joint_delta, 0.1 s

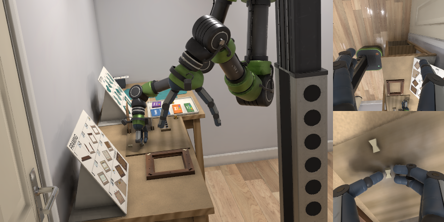R joints 17 15 58 37 -78 77, 522 -299 814, -2 -7 -100, -23 -97 7, 18, tips 0 -18 130, 12 17 131, -12 17 131. L joints 54 6 129 37 -108 138, 359 496 1157, 2 2 -100, 99 -14 2, 126, tips 0 75 145, 12 -74 147, -12 -74 147. Torso joints 792. Base. Camera 446 1558 1502, -3 -96 -28, -99 6 -11

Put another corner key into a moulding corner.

R500503492501505497500t500500500i500499500m500500500 B500500500
